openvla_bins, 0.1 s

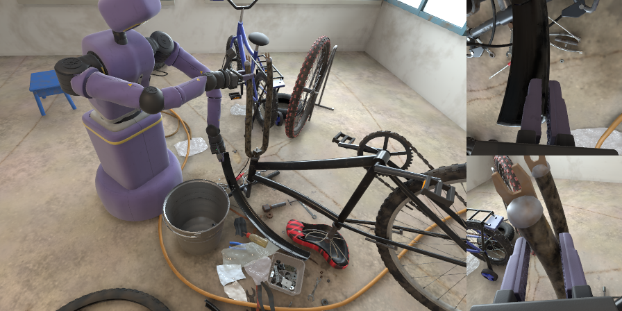R 54 -315 1007, 81 -30 50, 58 57 -59, 28. L -61 18 1311, 18 75 64, -98 17 8, 5. Camera 1158, 3 -73 -68

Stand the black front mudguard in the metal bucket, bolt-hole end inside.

128 129 128 128 128 128 0 128 128 128 128 128 128 0
